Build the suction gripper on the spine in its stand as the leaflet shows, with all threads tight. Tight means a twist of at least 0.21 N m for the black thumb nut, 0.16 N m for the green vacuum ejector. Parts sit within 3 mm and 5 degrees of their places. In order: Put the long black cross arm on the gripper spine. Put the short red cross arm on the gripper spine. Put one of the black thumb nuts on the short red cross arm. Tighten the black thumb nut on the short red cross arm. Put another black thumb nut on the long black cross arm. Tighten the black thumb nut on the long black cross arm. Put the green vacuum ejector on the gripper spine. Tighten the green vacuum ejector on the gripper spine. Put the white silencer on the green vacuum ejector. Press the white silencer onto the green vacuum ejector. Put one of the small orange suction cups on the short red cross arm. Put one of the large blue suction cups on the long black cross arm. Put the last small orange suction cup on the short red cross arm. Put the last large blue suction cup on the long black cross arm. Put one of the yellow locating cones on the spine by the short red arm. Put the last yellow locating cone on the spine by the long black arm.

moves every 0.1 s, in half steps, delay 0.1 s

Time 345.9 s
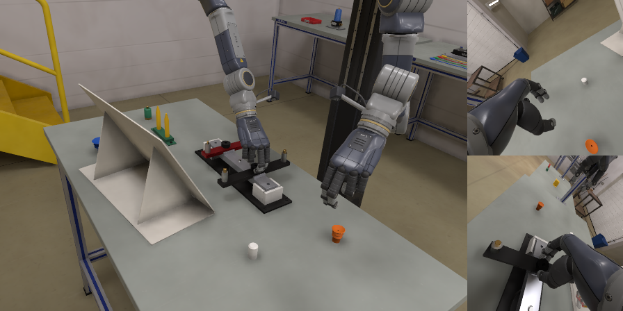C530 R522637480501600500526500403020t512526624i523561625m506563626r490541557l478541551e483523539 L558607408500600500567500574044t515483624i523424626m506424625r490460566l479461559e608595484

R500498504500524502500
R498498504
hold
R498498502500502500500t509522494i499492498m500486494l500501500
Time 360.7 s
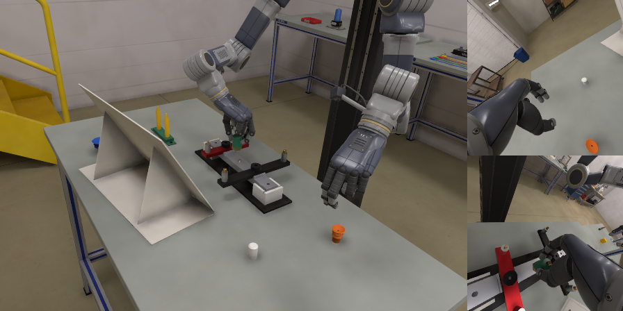C530 R509626499500600501597500477019t516529624i524562624m506564625r489543556l478542551e504584574 L558607408500600500567500574044t515483624i523424626m506424625r490460566l479461559e608595484

R510514492
R504504500
hold
hold
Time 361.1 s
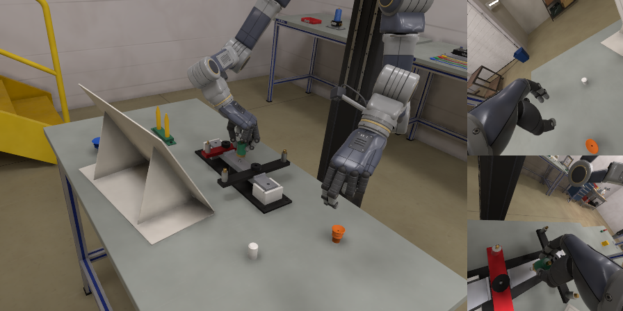C530 R512629496500600500598500478019t516529624i524562625m506564625r490543556l478542551e504584571 L558607408500600500567500574044t515483624i523424626m506424625r490460566l479461559e608595484

hold
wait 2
R500500504
R498500506t499520494m500487494
hold
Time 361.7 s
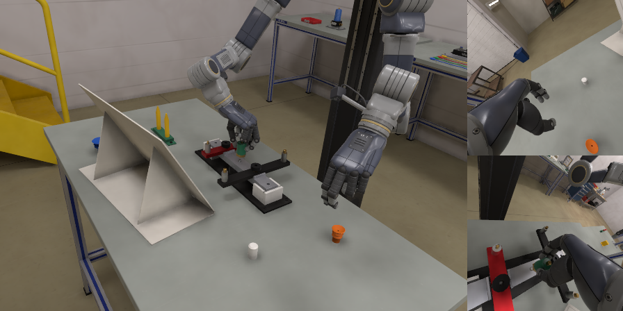C530 R511629496500600500598500478019t515529624i524562625m506564625r490543556l478542551e504584571 L558607408500600500567500574044t515483624i523424626m506424625r490460566l479461559e608595484

hold
R502498502
hold
hold
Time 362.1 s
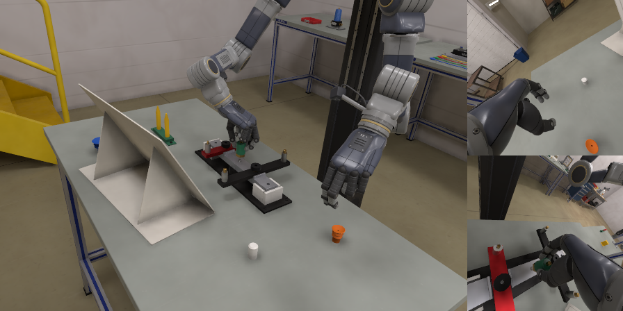C530 R511629497500600500598500478019t514528624i524561624m507564625r490543556l478542551e504584571 L558607408500600500567500574044t515483624i523424626m506424625r490460566l479461559e608595484

hold
hold
Rt502521493
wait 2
R502512504
R502524506
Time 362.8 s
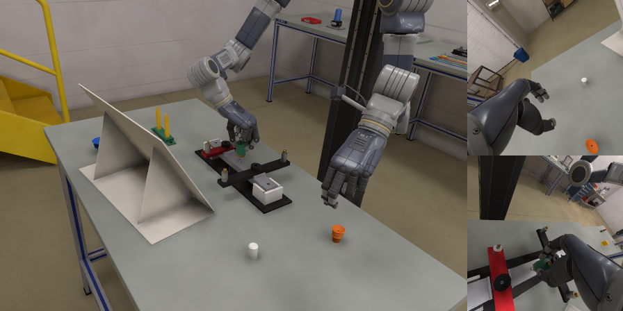C530 R511629497500600500598500478019t515528624i524561624m507564625r490543556l478542551e504584572 L558607408500600500567500574044t515483624i523424626m506424625r490460566l479461559e608595484

R500526506
R500518504
R502510502
hold
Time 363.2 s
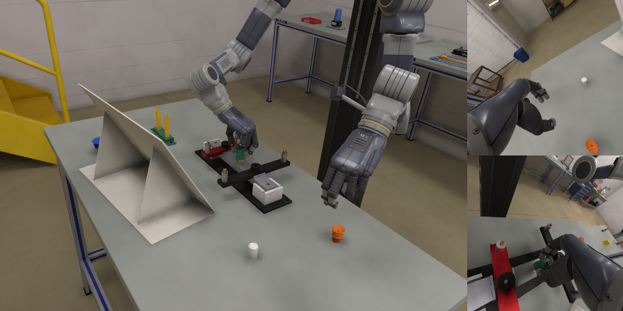C530 R511634497500600500598500478019t515528624i524561624m507564625r490543556l478542551e506585572 L558607408500600500567500574044t515483624i523424626m506424625r490460566l479461559e608595484

hold
R502504500502528500500
R502504500502560500500
R502504500500588500500
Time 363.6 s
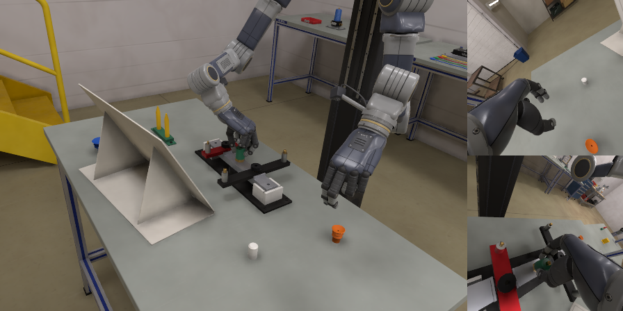C530 R511634497500600501593500464019t515528624i524561624m507563625r490543556l478542551e510588576 L558607408500600500567500574044t515483624i523424626m506424625r490460566l479461559e608595484

R500504500500606500500
R500504498500616500500
R498504498500618502500
R496504498500618502500
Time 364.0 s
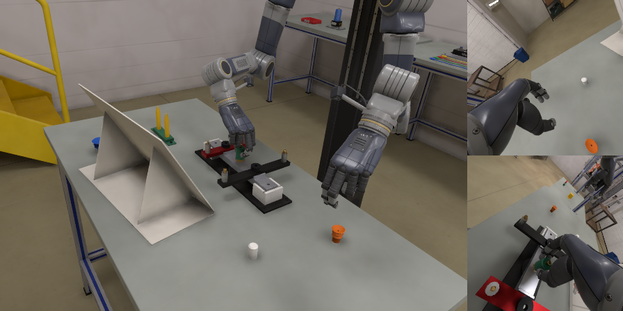C530 R511634497501600500541500409019t515528624i524561624m507564625r490543556l478542551e538596585 L558607408500600500567500574044t515483624i523424626m506424625r490460566l479461559e608595484

R496504500500616500500
R496504502500608500500e602490499
R496504500502598500500e580488490
R496506502502596500500
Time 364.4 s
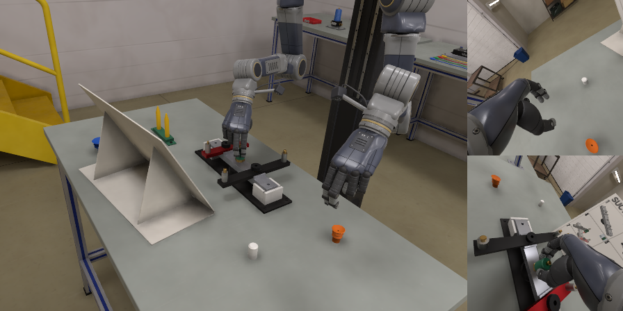C530 R511634496501600500461501408019t515528624i524561624m507564625r490543556l478542551e561595585 L558607408500600500567500574044t515483624i523424626m506424625r490460566l479461559e608596484

R496506504500596502500e547488471
R496506506500600502500e557482446
R496506506502608500500
R496506506502614500500
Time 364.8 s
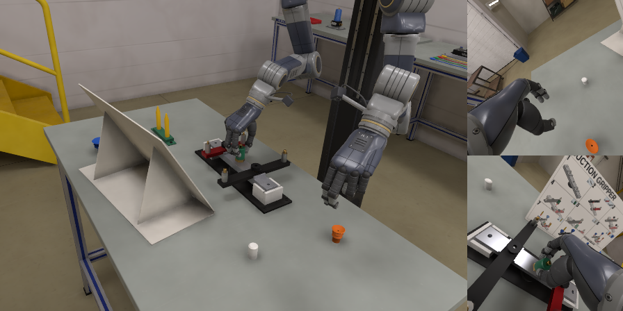C530 R511634496501600500410501457019t516529624i524561624m507564624r490543556l478542551e574590574 L558607408500600500567500574044t515483624i523424626m506424625r490460566l479461559e608596484

R496504506502618502500
R498504506500618502500
R498504508500618502500e491438374
R498504508500612500500e467442383
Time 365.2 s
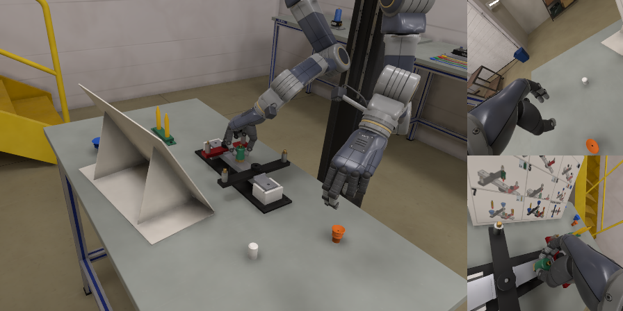C530 R510634496500600499409501541019t516529624i524561624m507564624r490543556l478542551e581576546 L558607408500600500567500574044t515483624i523424626m506424625r490460566l479461559e608596484

R498502508502596500500e457450405
R500502506502572500500
R500502506500540500500
hold
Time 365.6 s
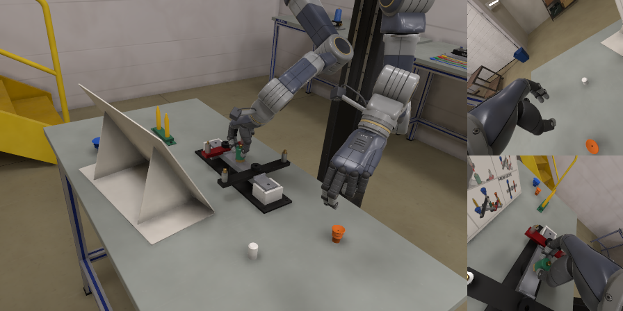C530 R510634497500600500449500586019t515528624i524561624m507564625r490543556l478542551e574568531 L558608408500600500567500574044t515483624i523424626m506424625r490460566l479461559e608595484

R502502506500504500500
hold
hold
R500502506500498500500t501515496i499497499m499491496
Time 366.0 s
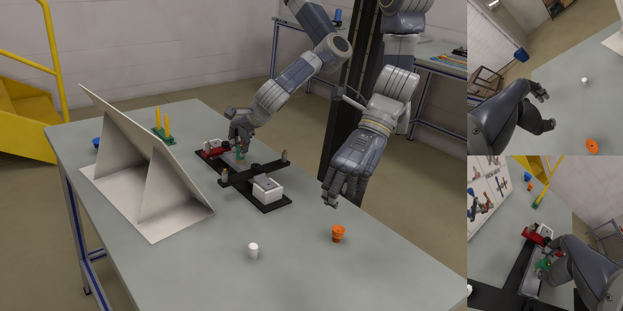C530 R510634497500600500452500588019t515528624i524561624m507564625r490543556l478542551e574568531 L558607408500600500567500574044t515483624i523424626m506424625r490460566l479461559e608595484

R500502506500496500500t500504499i500499500m500497499
R502502506500494500500t500499500i500501500m500501500
R502502504500490500500t500498500i500502500m500502500
R502502504500470500500t500497500i500504500m500504500
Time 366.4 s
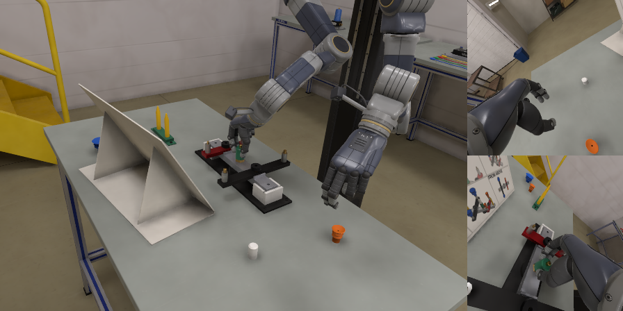C530 R510634497500600500449500586021t516527624i524561625m507564625r490543556l478542551e574569532 L558607408500600500567500574044t515483624i523424626m506424625r490460566l479461559e608595484

R502502504500442500500t499496500i500505500m500505500
R502500506500416500500t499495500i500508501m500506501r500499502l500499501
R502498506500396500500t499497500r500498506l501498505
R500498504500388500500i500504500r500499504l500499504e509562624
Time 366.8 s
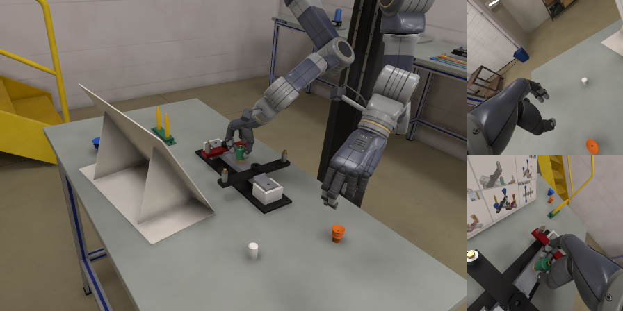C530 R510635497500600500414500551034t515521624i524569625m507571625r490542557l478541552e582578550 L558607408500600500567500574044t515483624i523424626m506424625r490460566l479461559e608595484

R500500504500388500500i500502500r500499506l500500504
R500500504500388498500r500499505l501499504
R500498502500388498500r500498503e429554618
R500498500498394500500r500500502l501499503
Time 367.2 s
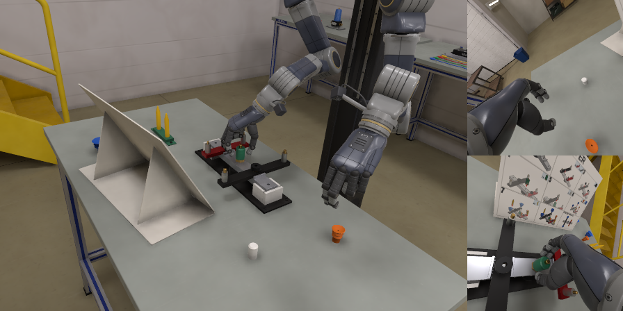C530 R510635497501600500402501479036t515521624i524572625m507572625r490541564l478540557e577588570 L558607408500600500567500574044t515483624i523424626m506424625r490460566l479461559e608595484

R500498500498402500500r500500501e434524564
R500498502500406500500
R502500504500406498500
R502502504500404498500
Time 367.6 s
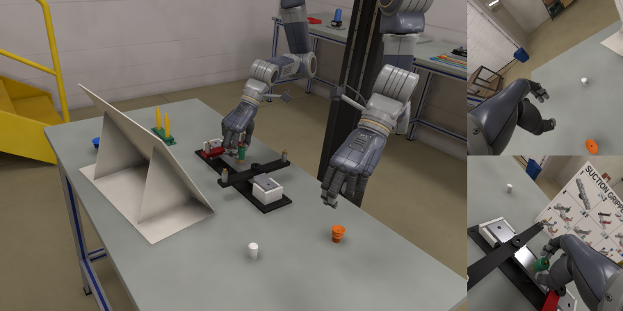C530 R510634497500600500444500417036t515521624i524572625m507572626r490540566l479539560e562594585 L558607408500600500567500574044t515483624i523424626m506424625r490460566l479461559e608596484

R502504504500396498500
R502504506502390498500
R502504506502386498500
R502504508502386498500
